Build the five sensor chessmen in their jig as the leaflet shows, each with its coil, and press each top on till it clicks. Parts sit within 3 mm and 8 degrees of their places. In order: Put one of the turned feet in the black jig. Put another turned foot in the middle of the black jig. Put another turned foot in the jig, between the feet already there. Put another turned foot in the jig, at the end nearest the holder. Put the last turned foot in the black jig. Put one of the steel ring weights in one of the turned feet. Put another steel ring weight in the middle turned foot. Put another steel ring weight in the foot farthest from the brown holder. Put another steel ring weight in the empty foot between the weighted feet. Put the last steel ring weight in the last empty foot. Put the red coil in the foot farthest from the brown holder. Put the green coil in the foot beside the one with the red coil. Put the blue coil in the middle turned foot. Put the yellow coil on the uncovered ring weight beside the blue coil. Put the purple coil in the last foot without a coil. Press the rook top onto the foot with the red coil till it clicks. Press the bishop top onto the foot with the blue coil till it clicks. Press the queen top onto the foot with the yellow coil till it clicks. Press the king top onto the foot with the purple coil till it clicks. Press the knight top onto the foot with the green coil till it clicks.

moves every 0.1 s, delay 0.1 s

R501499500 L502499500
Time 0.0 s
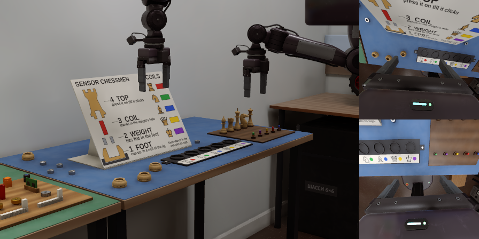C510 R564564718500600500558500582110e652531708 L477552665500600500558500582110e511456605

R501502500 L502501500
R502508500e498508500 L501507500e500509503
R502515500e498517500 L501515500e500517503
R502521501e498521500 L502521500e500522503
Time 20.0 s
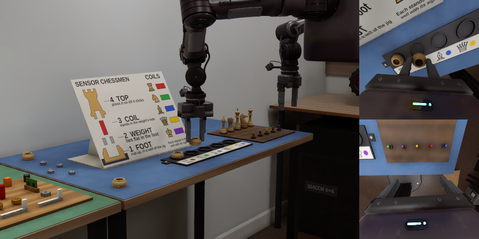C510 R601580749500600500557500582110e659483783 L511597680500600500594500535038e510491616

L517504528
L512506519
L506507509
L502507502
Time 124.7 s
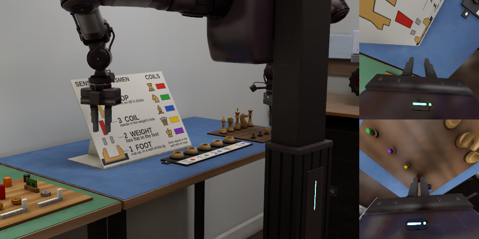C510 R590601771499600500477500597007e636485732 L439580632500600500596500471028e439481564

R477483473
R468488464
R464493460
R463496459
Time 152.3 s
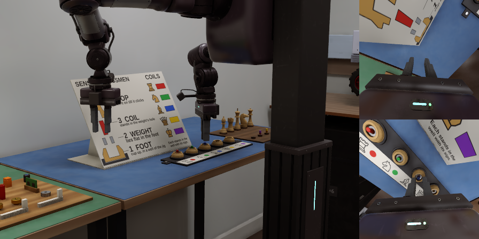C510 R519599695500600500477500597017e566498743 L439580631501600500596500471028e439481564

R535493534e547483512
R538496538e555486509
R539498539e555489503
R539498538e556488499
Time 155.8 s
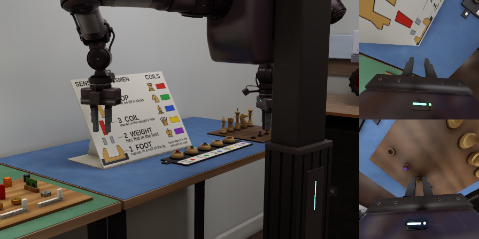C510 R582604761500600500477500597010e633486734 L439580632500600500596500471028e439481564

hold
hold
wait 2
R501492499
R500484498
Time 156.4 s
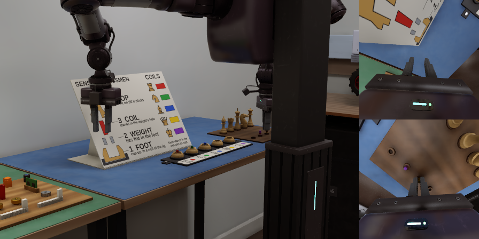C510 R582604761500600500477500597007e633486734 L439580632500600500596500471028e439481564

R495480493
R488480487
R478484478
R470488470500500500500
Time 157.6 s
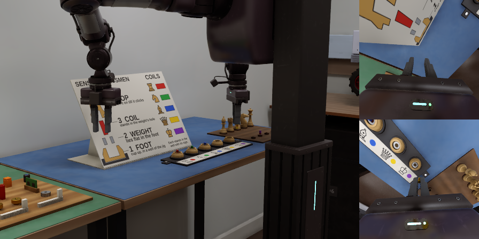C510 R547591725500600500477500597007e612487745 L439580632500600500596500471028e439481564

R469500467e452506507
R472501471e454505503
R478503478
R485505484
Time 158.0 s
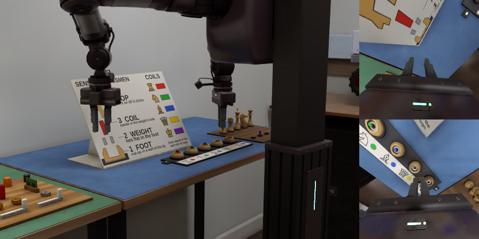C510 R533592711500600500477500597007e590490748 L439580631500600500596500471028e439481564

R493506491
R499507498
R502504501
hold
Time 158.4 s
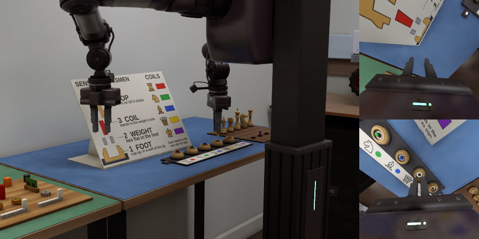C510 R530595708500600500477500597007e584492747 L439580631501600500596500471028e439481564

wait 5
R502500500
hold
hold
hold
R500505499
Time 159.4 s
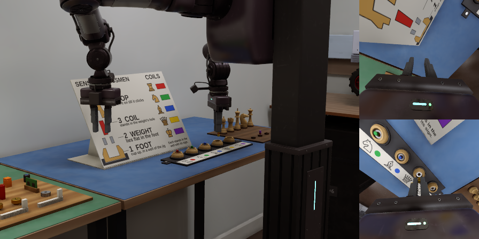C510 R530595709500600500477500597007e584493747 L439580631501600500596500471028e439481564

R499511499
R499512499
R500510500
R501508500
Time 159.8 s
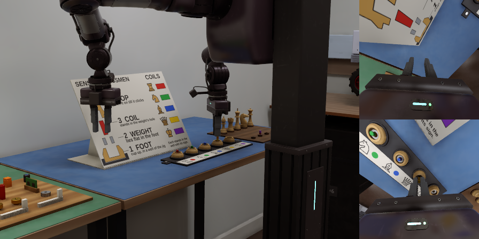C510 R530599708500600500477500597007e583495747 L439580631501600500596500471028e439481564

R502506499
R502505500
R501504500
R501502500
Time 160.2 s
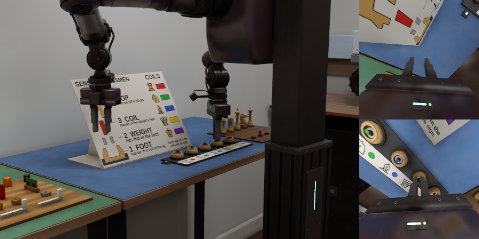C510 R530602708500600500477500597007e582496747 L439580631500600500596500471028e439481564

hold
hold
hold
R501499500500500500510
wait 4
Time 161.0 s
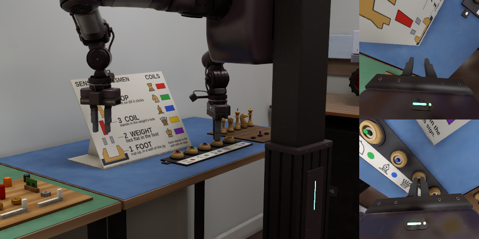C510 R530602708500600500477500597012e582497746 L439580631501600500596500471028e439481564

hold
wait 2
R502495499
R503490500500500500505
R507488506
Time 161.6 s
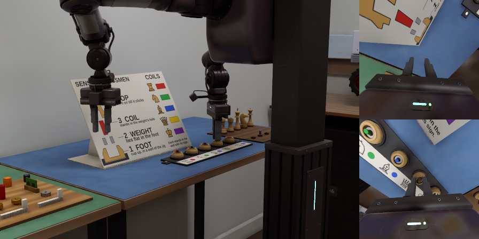C510 R530602708500600500477500597017e582496747 L439580631501600500596500471028e439481564

R513488512e517488503
R524490521e531487502
R532492529e544487500
R536495533e548488496
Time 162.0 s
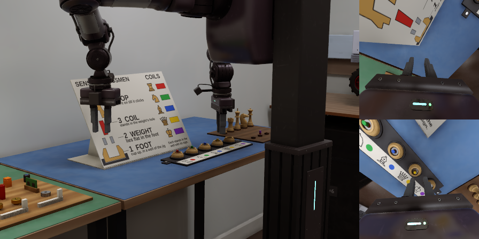C510 R536597714500600500477500597022e591492748 L439580631501600500596500471028e439481564

R538497534e549490492
R537498534e548492489
R537499534e543494486
R537499535e538495484
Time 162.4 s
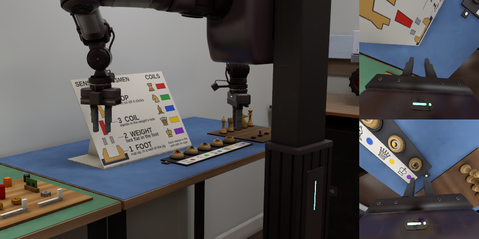C510 R552595729500600500477500597022e614487744 L439580632500600500596500471028e439481564

R536500533e533496484
R534501530e527496486
R530502527
R523503522
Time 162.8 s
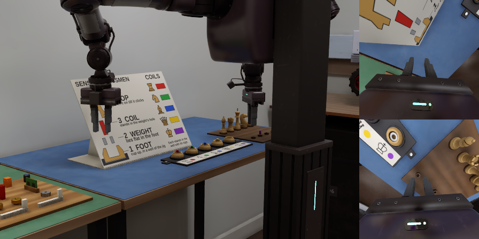C510 R568595744500600500477500597022e629485736 L439580632500600500596500471028e439481564

R516505515
R508507507
R503507501
hold
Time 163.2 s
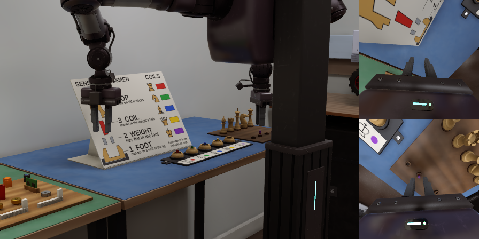C510 R575598751500600500477500597022e633485734 L439580632500600500596500471028e439481564

hold
hold
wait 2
R500500499
R500501499
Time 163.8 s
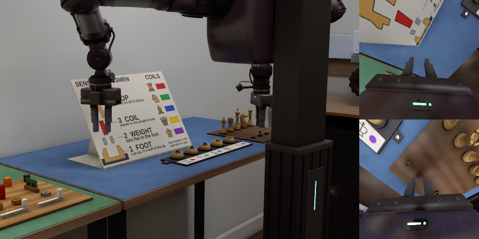C510 R575599751500600500477500597022e633486734 L439580632500600500596500471028e439481564

R501504499
R502508499
R502510499
R501510499500500501478
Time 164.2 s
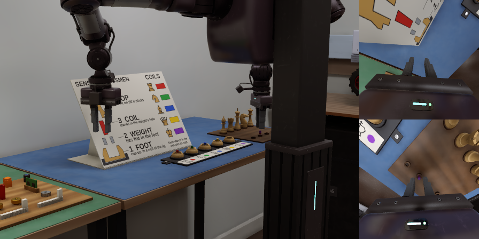C510 R575601751500600500477500597022e632486735 L439580632500600500596500471028e439481564

R500506499
R500502499
hold
hold
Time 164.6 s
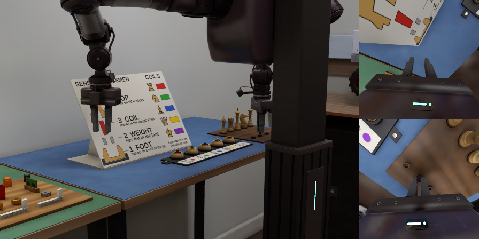C510 R575604751500600500477500597007e631487735 L439580632500600500596500471028e439481564

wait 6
R500500499
hold
hold
R500492499
R499484498
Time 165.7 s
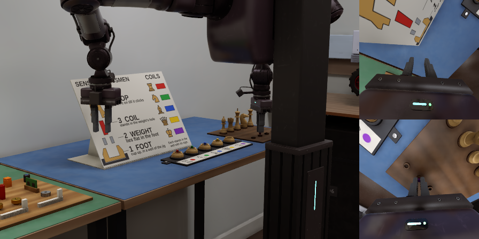C510 R575604751500600500477500597007e631487736 L439580632500600500596500471028e439481564

R493481493
R485483485
R474485477
R465488470
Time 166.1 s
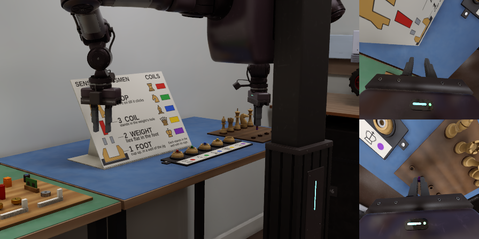C510 R570596747499600500478500597007e632486735 L439580632500600500596500471028e439481564

R461491466
R461493465e460503519
R463495467e457501518
R468497470
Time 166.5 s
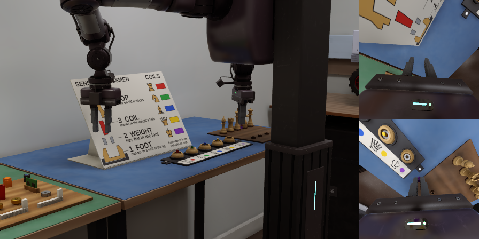C510 R553593732500600500477500597007e619487742 L439580632500600500596500471028e439481564

R475501476
R482504483
R491506492
R499507498
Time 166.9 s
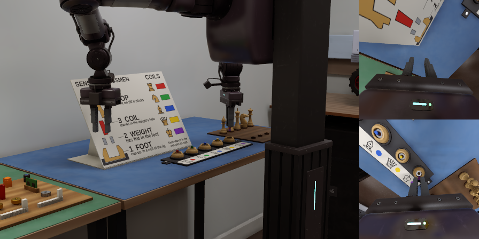C510 R542593723500600500477500597007e604489746 L439580631501600500596500471028e439481564

hold
hold
hold
hold
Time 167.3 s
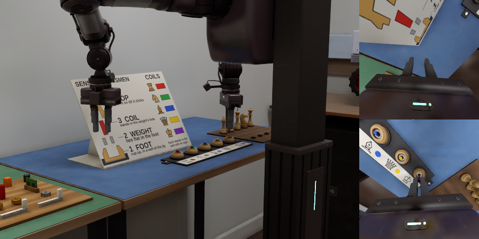C510 R542595723499600500477500597007e603490747 L439580631500600500596500471028e439481564

hold
R501506500
R502512500
R502512499
R501510500
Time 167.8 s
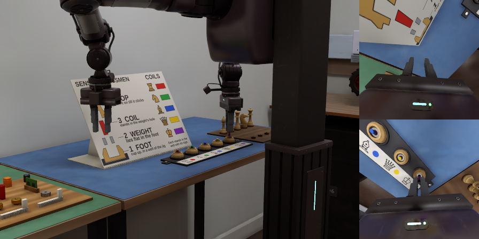C510 R542598723500600500477500597007e602491747 L439580631500600500596500471028e439481564

R501508499
R501506499
R501505500
R501504500
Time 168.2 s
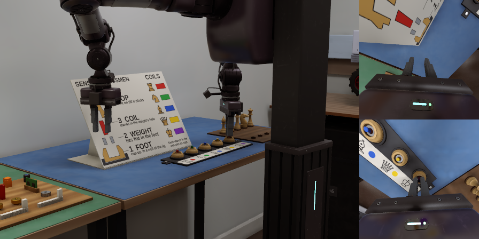C510 R542602723500600500477500597007e601493746 L439580631500600500596500471028e439481564

hold
hold
hold
R501499500500500500510
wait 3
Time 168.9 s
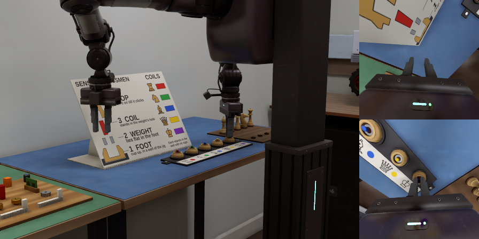C510 R542603723500600500477500597007e601493746 L439580631500600500596500471028e439481564

hold
hold
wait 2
R501495499
R501489500500500500521
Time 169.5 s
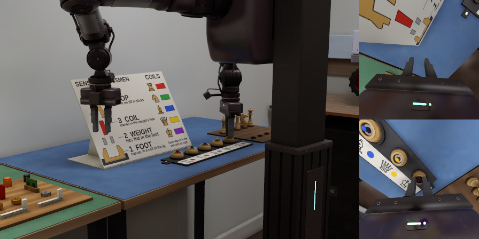C510 R542602723500600500477500597017e601493746 L439580631500600500596500471028e439481564

R501482505
R502477512500499500500e507486500
R504476527500498500500
R506479540500497500500
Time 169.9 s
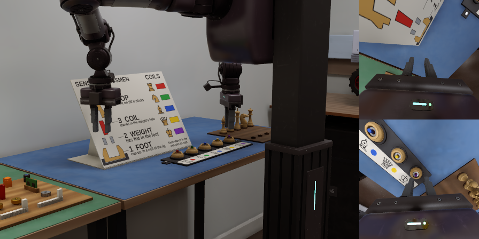C510 R543594727500600500476500597035e604489746 L439580631501600500596500471028e439481564

R507484548500496500500
R507489551500496500500
R507492552500496500500
R507494551501496500500
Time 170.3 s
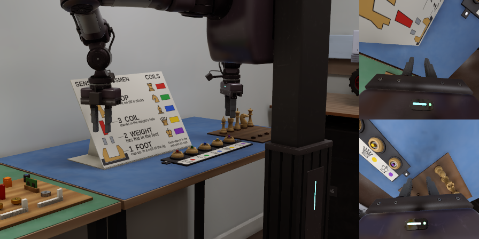C510 R545588749500600499471500596038e611485745 L439580632500600500596500471028e439481564

R506497548501496500500e492495503
R506501542500497500500
R504505532501498500500
R503509520501498500500
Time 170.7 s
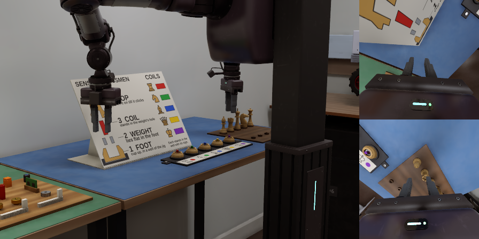C510 R548587770500600499466500594038e609483745 L439580632500600500596500471028e439481564

R502509509
R501507502
R501504499
hold
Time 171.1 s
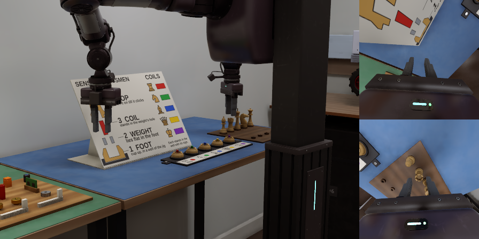C510 R548591773500600500464500593038e607484746 L439580632500600500596500471028e439481564

hold
hold
hold
R500506499
R499512499
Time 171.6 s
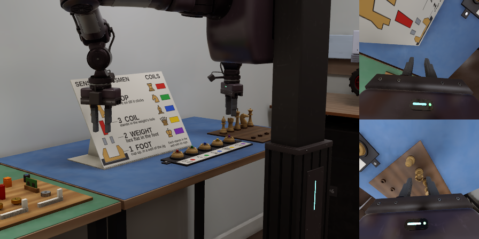C510 R548592773500600500464500593038e607485746 L439580632500600500596500471028e439481564

R499513499
R500512499500500500462
R501508499
hold
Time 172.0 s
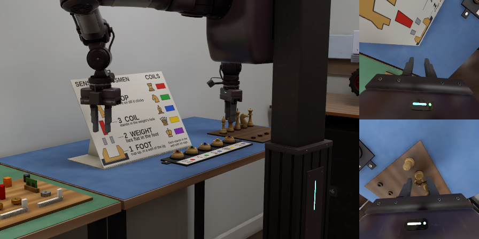C510 R548598773500600500464500593038e604487746 L439580632500600500596500471028e439481564

hold
hold
hold
hold
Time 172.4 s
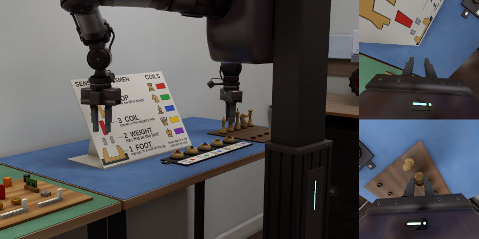C510 R548598773500600500464500593023e604487746 L439580632500600500596500471028e439481564

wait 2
R501494499
R501487498
R504483491500499500500
R508482480500497500500
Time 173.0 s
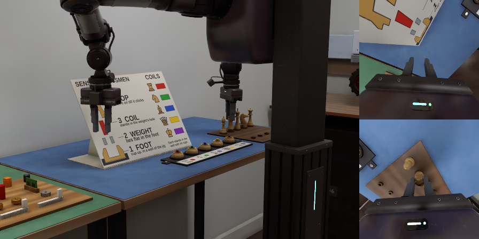C510 R548595773500600500464500593022e605486746 L439580632500600500596500471028e439481564

R510484466500494500500
R512488453500491500500
R509491447500489500500e516495495
R503493446499488500500
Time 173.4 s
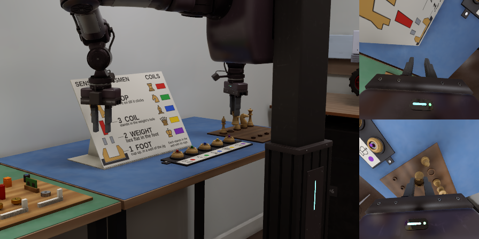C510 R552589759500600501456499590022e616484743 L439580632500600500596500471028e439481564

R496495446499487500500
R490497447500487499500
R483498449500487499500
R478498451499487500500
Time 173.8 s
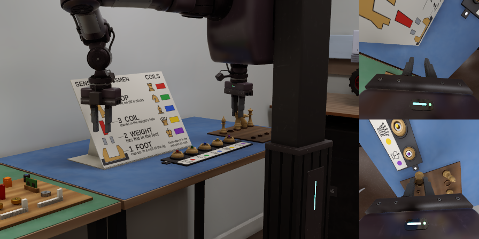C510 R550586735500600501439499580022e616484743 L439580632500600500596500471028e439481564

R473497453499487500500e455502512
R469497455500487500500e444501510
R466498458500487500500e439503505
R464498460500487500500e439504500
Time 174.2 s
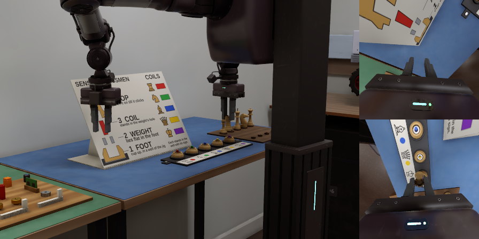C510 R538586714500600500425500566022e595485748 L439580632500600500596500471028e439481564

R462497461500487501500e439504493
R462497461500487501500
R462497462500487500500
R462497462500487500500
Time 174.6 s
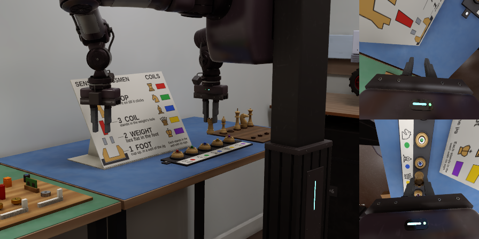C510 R521585697500600500413500549022e568487745 L439580631500600500596500471028e439481564

R464498461499487501500e448496473
R466498460499487501500e450489469
R469498462500488501500e456494467
R474500463500489501500e464501468
